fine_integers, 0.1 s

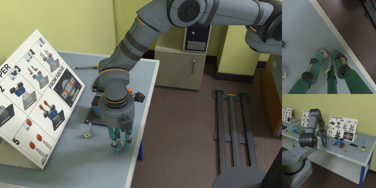R 610 193 30, 0 0 -100, -100 -10 0, 30. Base. Camera 436 707 733, 15 -73 -67, -98 -19 -1
60985,19334,2956,23270,-21074,32,2958,0,0,0

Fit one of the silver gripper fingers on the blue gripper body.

60993,19320,2965,23276,-21072,36,669,0,23,0
